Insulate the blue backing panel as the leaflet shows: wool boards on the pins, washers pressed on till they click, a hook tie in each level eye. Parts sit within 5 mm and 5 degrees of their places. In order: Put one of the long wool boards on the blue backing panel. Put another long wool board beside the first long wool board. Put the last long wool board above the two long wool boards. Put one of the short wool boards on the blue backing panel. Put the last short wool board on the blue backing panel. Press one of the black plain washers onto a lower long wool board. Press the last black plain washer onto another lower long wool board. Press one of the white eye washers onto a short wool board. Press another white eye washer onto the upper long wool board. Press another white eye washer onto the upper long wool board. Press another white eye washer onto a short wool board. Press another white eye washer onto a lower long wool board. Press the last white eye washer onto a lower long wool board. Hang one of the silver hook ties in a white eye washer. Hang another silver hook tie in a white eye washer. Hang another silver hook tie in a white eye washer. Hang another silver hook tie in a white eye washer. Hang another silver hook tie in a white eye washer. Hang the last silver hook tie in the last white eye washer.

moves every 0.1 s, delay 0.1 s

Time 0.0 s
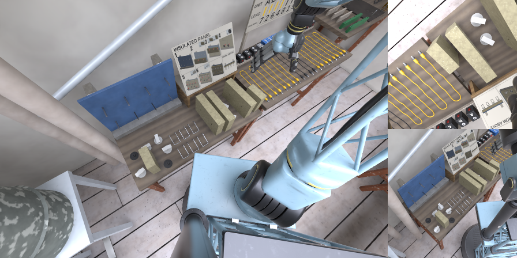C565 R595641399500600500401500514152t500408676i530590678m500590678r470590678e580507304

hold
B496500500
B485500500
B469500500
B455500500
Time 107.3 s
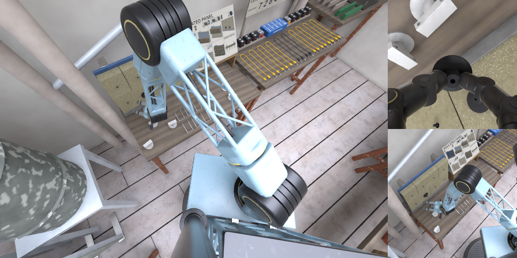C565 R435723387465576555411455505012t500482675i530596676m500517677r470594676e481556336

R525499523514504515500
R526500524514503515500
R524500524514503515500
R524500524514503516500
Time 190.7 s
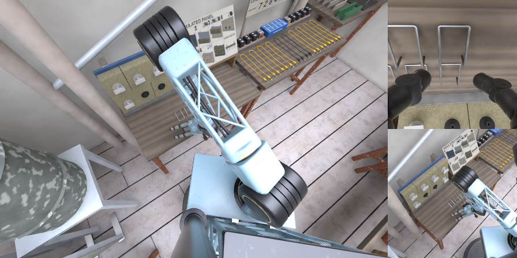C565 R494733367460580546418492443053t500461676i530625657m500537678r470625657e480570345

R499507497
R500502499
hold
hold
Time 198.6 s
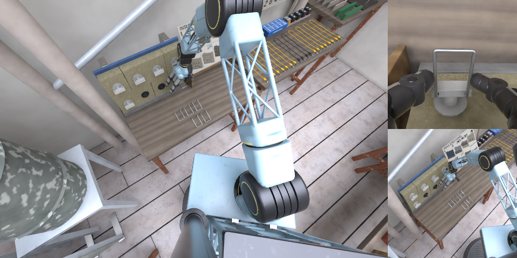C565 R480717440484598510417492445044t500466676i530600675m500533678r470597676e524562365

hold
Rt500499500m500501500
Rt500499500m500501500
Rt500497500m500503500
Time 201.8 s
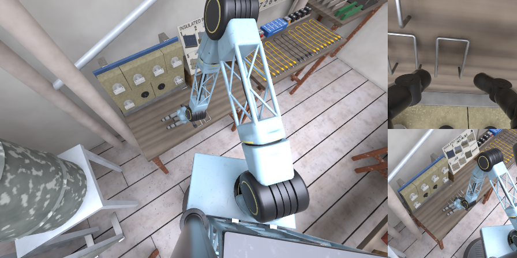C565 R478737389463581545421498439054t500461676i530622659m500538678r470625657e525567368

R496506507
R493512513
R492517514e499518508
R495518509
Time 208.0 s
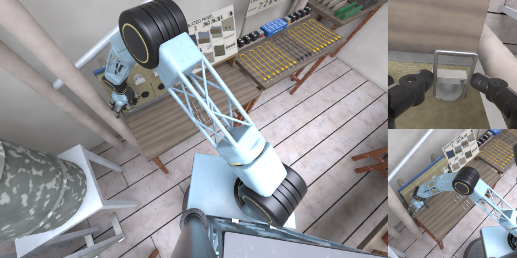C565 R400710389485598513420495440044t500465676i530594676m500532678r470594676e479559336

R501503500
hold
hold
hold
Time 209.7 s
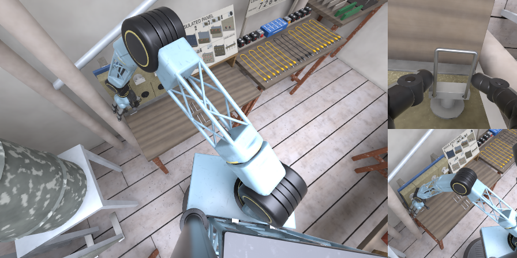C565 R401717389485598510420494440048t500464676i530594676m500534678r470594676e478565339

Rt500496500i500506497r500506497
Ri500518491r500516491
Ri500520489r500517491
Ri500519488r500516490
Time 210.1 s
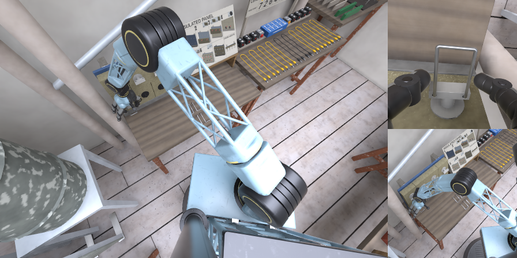C565 R401717389486598510420495440055t500460676i530601674m500538678r470600674e478565339

Ri500512491r500513491
Ri500510492r500512491
Ri500506494r500509493
Ri500504496r500506495
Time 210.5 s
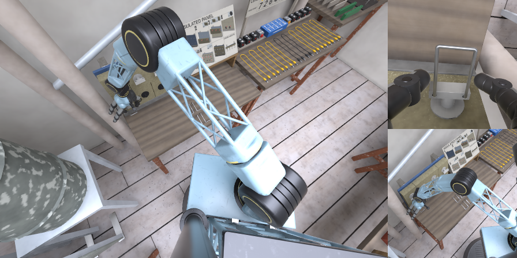C565 R401717389486598510420495440055t500460676i530620661m500538678r470618662e478565339

R503495495t500501500m500498500
R509488487t500504500i500499501m500493499r500499501
R516482482500500502500t500501500i500501499m500498500r500501499
R523482482499499504500m500501500
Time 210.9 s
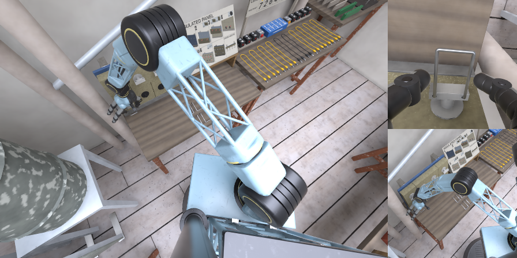C565 R402715386486598510420494440053t500460676i530624658m500536678r470624658e479562337

R529488488498498506500e530475506
R531495494498497508500e537483516
R531499497498496510500e544490525
R531501499497496511500e550495532
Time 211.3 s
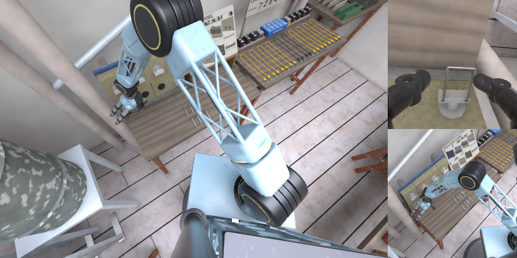C565 R412710381478597509422488438053t500461676i530624657m500537678r470624657e489552339

R531502501497497510500e552500534
R530504503498498510500
R530505504498498509500
R531506504498498509500
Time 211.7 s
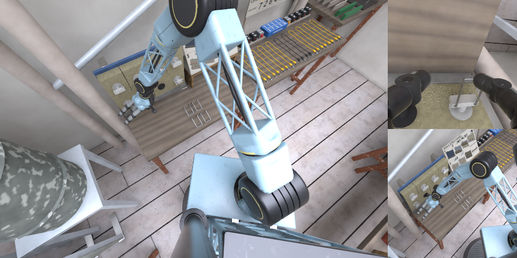C565 R424711381464593505427476436053t500461676i530624657m500537678r470625657e508551351

R533507505499498509500
R536508506500498509500
R539509507500499509500
R545512509501500509500
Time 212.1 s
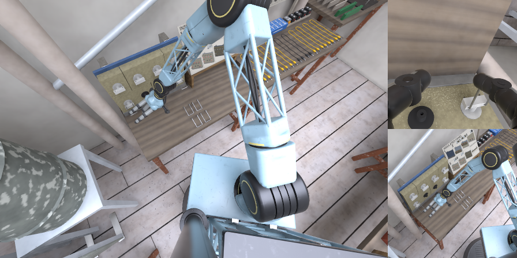C565 R437713383453588504432467434053t500461676i530624657m500537678r470625657e530556363

R551514511503502508500
R554515512505503505500
R554516510507504502500
R553516511510506499500e508495497
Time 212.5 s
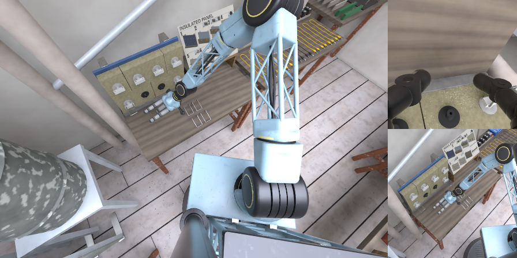C565 R456719388445583508435463434053t500461676i530624657m500537678r470624657e553563370

R552517511512507496500e487489494
R550518512513508493500e468488493
R549519512514508491500e454492493
R545521513515508490500e450500496
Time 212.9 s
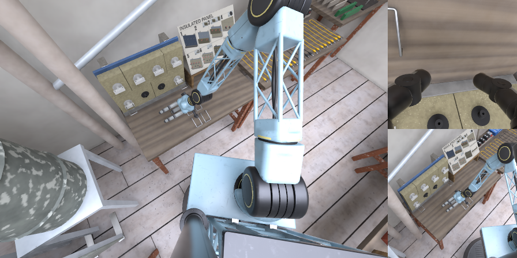C565 R477725393449583525428476435053t500461676i530624657m500537678r470625657e553560369

R539521513514507490500e454509500
R526521512510506492500e466515504
R514517510e479515505
R505511506e488509503
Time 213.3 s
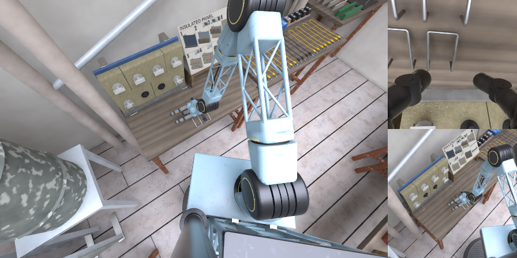C565 R493734398462581543421495439053t500461676i530624657m500537678r470625657e539563369

R501504502501501499500e492503500
Re495500499
R499499500
hold
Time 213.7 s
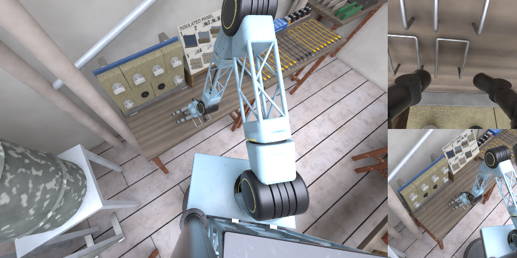C565 R495736399464581545420497441053t500461676i530624657m500537678r470625657e536566370

hold
R496506507
R492512513500499500500
R492518514
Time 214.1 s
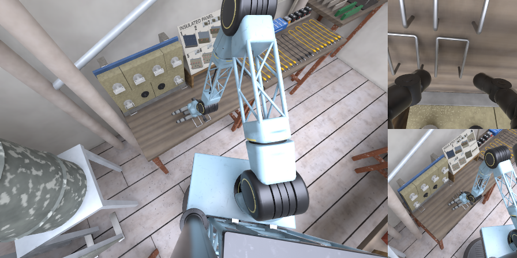C565 R494737400464581546420497441053t500461676i530624657m500537678r470625657e536566370

R495518510
R498517504
R499514502501500500500
R500509499
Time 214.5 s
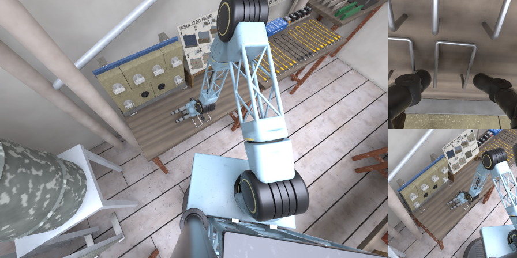C565 R492744405463581545420497440053t500461676i530624657m500537678r470625657e534573373

hold
hold
R500500500t500501500m500499500
Rt500505500m500496500
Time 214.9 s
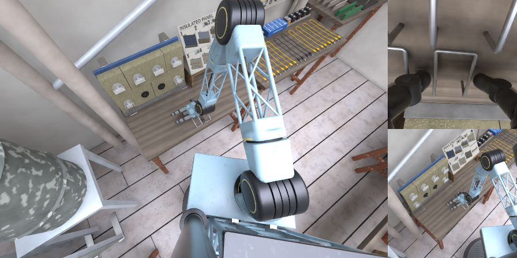C565 R492746405463581546420498440053t500461676i530624657m500537678r470625657e533576374

hold
Rm500496500
Rt500501500m500496500
Rt500502499i500499501m500496499r500499501
Rt500506499i500496504m500491498r500495504
Rt500509498i500493506m500487497r500493506
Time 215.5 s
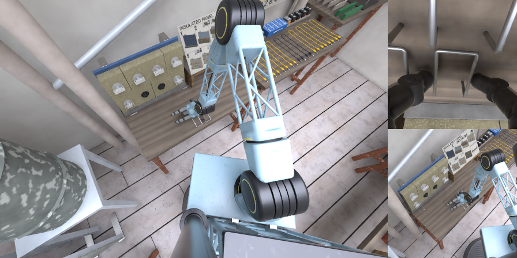C565 R492746405463581546420498440046t500464676i530624657m500534678r470624657e533576374

Ri500492506r500492506
Rt500509498i500492506m500487497r500492506
Ri500492506r500492506
Ri500492505r500492505
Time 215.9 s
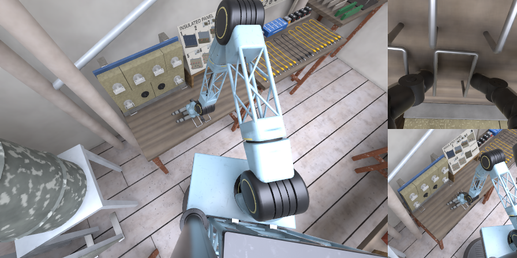C565 R492746405463581546420498440044t500465676i530616663m500532678r470616663e533576374

Ri500492505r500492505
Ri500492505r500492505
R501493500i500492505r500492504
R500481500i500492505r500492504e505482494
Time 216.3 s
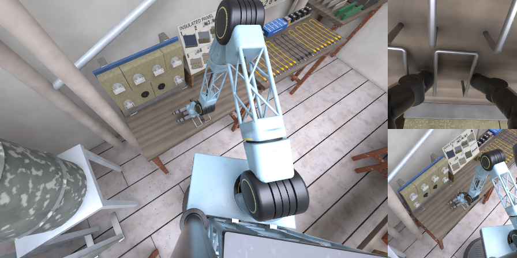C565 R492746405463581546420498440044t500465676i530608669m500532678r470607670e533576374

R499467503499500499500i500492504r500493504e506466486
R498455506497500498500i500492504e506453478
R497448510495500497500r500496503e506447472
R497445513494500496500
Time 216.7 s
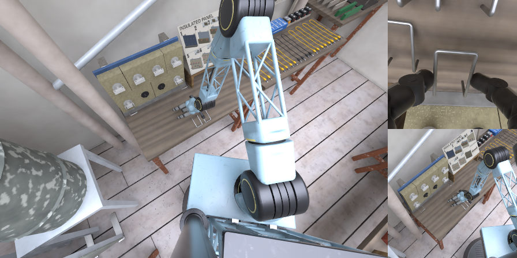C565 R491735406464582544420498440044t500465676i530599674m500532678r470598674e535564369

R497446516493500496500
R495447517493499496500
R495447519493500496500
R495447519493500496500
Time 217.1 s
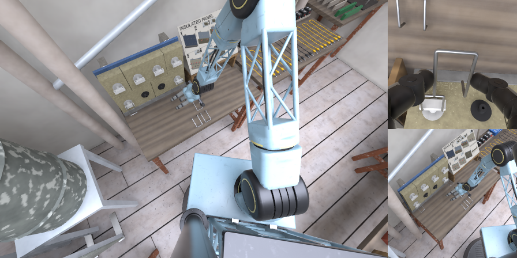C565 R490714411469587537420497440044t500465676i530595676m500532678r470596676e538544356

R494448520493500496500
R494449521494499496500
R493449522494499496500
R493449523493500496500e503485485
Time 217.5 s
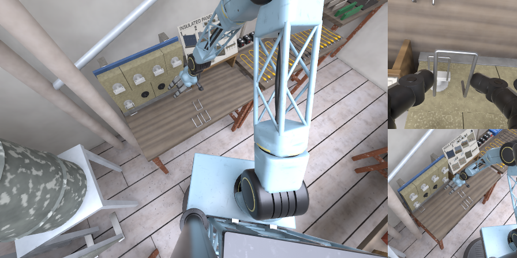C565 R488693419474592529420496440044t500465676i530595676m500532678r470596676e543533347

R493450525493500496500
R490453527494500496500
R489461527495500497500
R489473525496500497500
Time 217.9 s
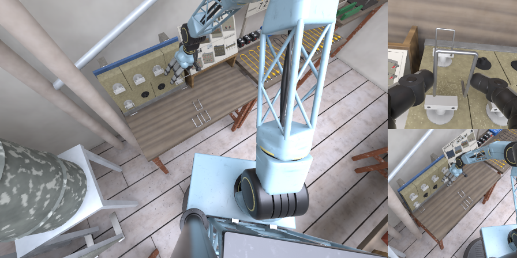C565 R485673428479595521420495440044t500465676i530595676m500532678r470596676e544528342

R490487522497500498500
R491498518
R494503511
R498503505
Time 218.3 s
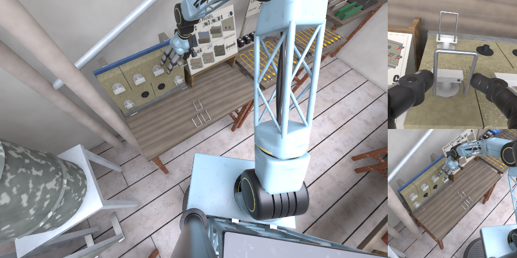C565 R481666437482597516420495440044t500465676i530595676m500532678r470596676e541531345

hold
R500500500
hold
hold
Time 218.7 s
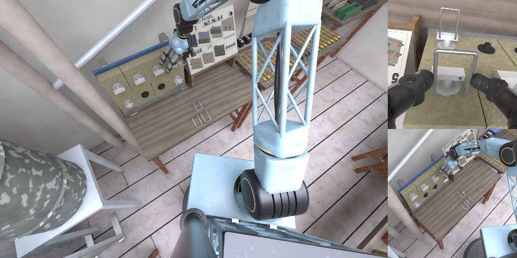C565 R480667438482597517420495440044t500465676i530595676m500532678r470596676e540532346

R499501502498500500500
R499503504497500499500
R498506505496500499500
R498507503497500499500
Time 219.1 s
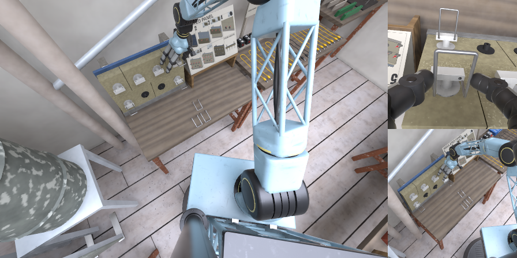C565 R479667439482597515420494440044t500465676i530595676m500532678r470596676e540534347

R499506502
R501507501
R500507500
R500506500
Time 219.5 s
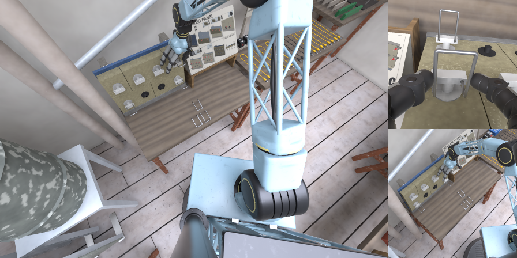C565 R479670440483598512420493440044t500465676i530595676m500532678r470596676e539537350

R500504499
hold
hold
R500499500
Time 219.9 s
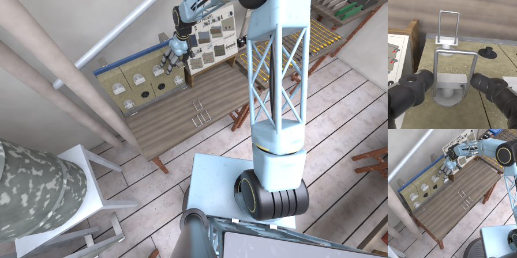C565 R479672440483598512420493440044t500465676i530595676m500532678r470596676e539537351

hold
R500501500
R500504500
R501507499499500499500
R501509499
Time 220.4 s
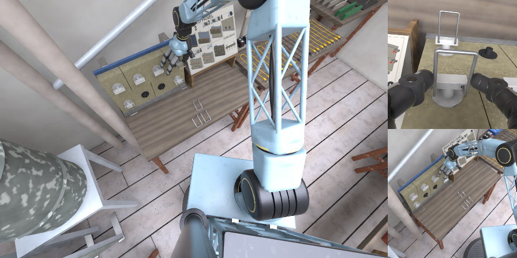C565 R479673440483598512420493440044t500465676i530595676m500532678r470596676e539538351

R500509500499500499500
R500508500498500499500
R500506500t500505499m500493499r500499500
Rt500501500m500499500r500499500
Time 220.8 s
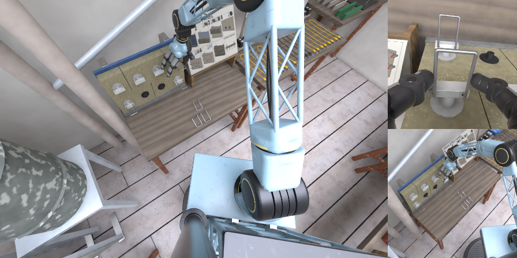C565 R479677440484598510420493440044t500465676i530595676m500532678r470596676e538540353

Rt500499500m500501500r500501500
Rr500501500
Rt500499500m500500499
Rt500498500m500501500
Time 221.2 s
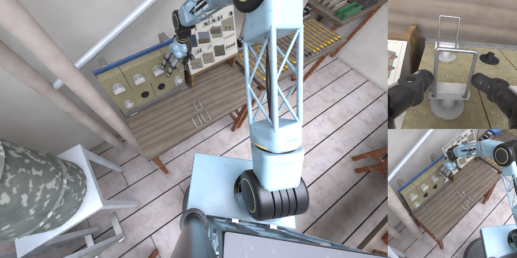C565 R479677440485598510420493440047t500464676i530595676m500534678r470596676e538541353

Rt500495500m500504500
hold
Rt500497500i500508496r500508496
R500500500i500518490r500516491
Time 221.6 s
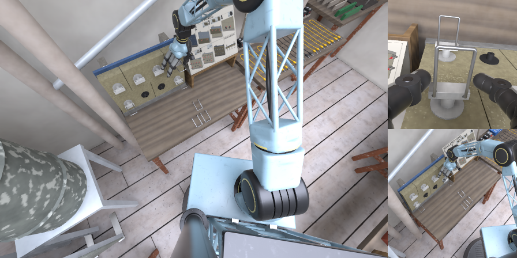C565 R479677440485598510420493440054t500460676i530595676m500537678r470596676e538541353

Ri500520488r500517490
Ri500518488r500515490
Ri500513490r500512491
Ri500509493r500510491
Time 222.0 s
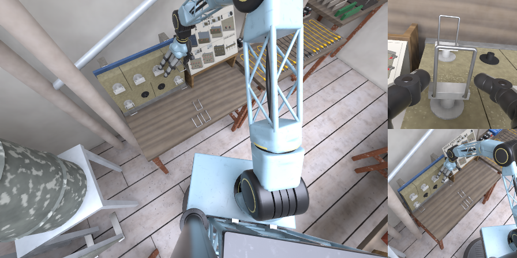C565 R479677440485598510420493440055t500460676i530617663m500538678r470615665e538541353

Rr500508493
R501499499i500503497
R506492492t500503499i500499500m500495499r500501499
R511485484t500501500i500501499m500499500r500501499
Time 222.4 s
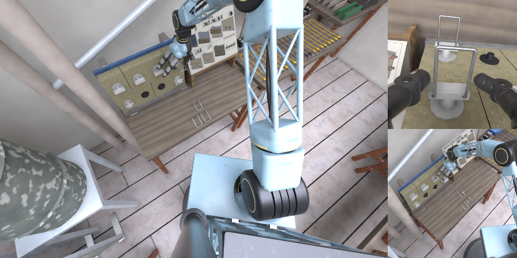C565 R479677439485598509420493440055t500460676i530623658m500538678r470624657e538541353

R516485477501500501500t500503500i500500501m500496500r500499501
R518494475502500501500t500499501i500502499m500502501r500501499
R522510475504500502500
R524523474506500503500t500499500m500502500r500501499
